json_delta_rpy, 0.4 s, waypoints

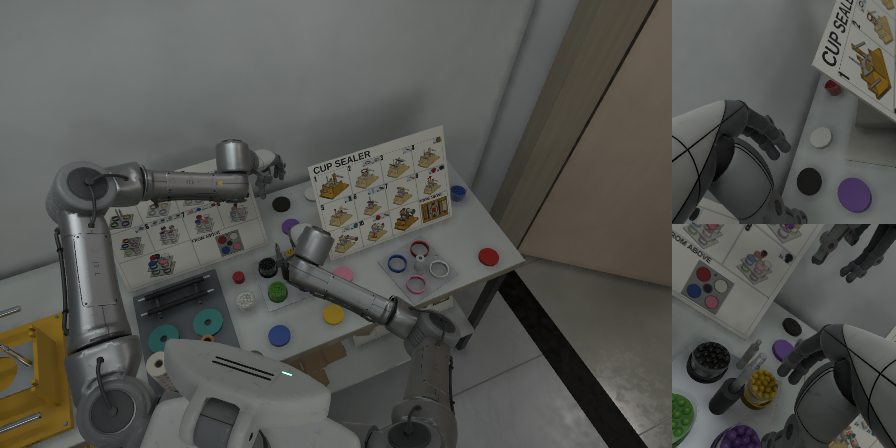R 628 70 98, 1 0 -100, 89 46 1, 64, tips 12 11 134, 25 91 135, 7 91 135, -11 44 71. L 777 178 204, 0 0 -100, -97 25 0, 65, tips 12 -10 134, 25 -91 135, 7 -91 135, -11 -43 71. Base. Camera -43 -146 1203, 58 10 -81, 16 -99 -1

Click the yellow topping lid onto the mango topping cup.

{"right": {"position": {"x": -68.8, "y": -61.0, "z": 2.2}, "rotation": {"roll": -0.3, "pitch": 0.4, "yaw": 16.8}, "grip": 0.63, "thumb": {"thumb_x": 0.1, "thumb_y": -1.3, "thumb_z": 0.0}, "index": {"index_x": 0.0, "index_y": 0.2, "index_z": 0.0}, "middle": {"middle_x": 0.0, "middle_y": 1.1, "middle_z": 0.0}, "ring": {"ring_x": 0.0, "ring_y": -0.3, "ring_z": 0.6}}, "left": {"position": {"x": 0.0, "y": -0.4, "z": 0.0}, "thumb": {"thumb_x": 0.2, "thumb_y": -0.2, "thumb_z": 0.0}, "index": {"index_x": 0.0, "index_y": -0.2, "index_z": 0.0}, "middle": {"middle_x": 0.0, "middle_y": -0.2, "middle_z": 0.0}, "ring": {"ring_x": 0.0, "ring_y": -0.3, "ring_z": -0.7}}, "base": {"forward": -0.2, "left": 0.2, "turn_left": 0.0}}
